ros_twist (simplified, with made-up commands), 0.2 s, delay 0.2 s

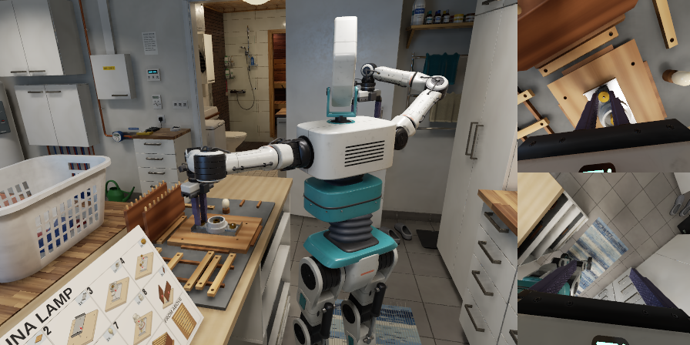R 350 -368 319, 0 0 -100, 0 -100 0, 128. L 247 507 62, 0 0 -100, 55 -84 0, 26. Base. Camera -895 761 647, 86 -38 -33, -42 -91 -3

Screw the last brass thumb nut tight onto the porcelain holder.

right_twist: {linear: {x: 0.000, y: 0.000, z: 0.000}, angular: {x: 0.00, y: 0.00, z: 0.00}}
right_gripper: {position: 0.128}
left_twist: {linear: {x: -0.002, y: -0.001, z: 0.000}, angular: {x: 0.00, y: -0.01, z: -0.02}}
left_gripper: {position: 0.041}
cmd_vel: {linear: {x: 0.000, y: 0.000}, angular: {z: 0.00}}
